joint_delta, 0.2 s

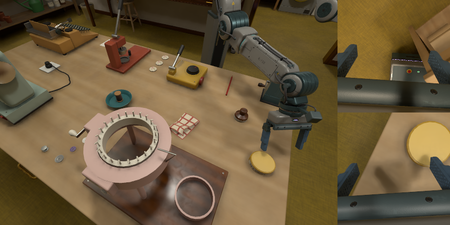R joints 39 -2 50 -9 -63 17, 796 -237 55, 44 -11 -89, -24 -97 0, 110. L joints 44 0 63 0 -107 0, 724 240 173, 0 0 -100, 0 -100 0, 110. Torso joints 837. Camera 961 -674 551, -63 17 -76, 28 96 -1

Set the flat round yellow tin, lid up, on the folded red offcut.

R515527471523515491500 L500500500499500500500
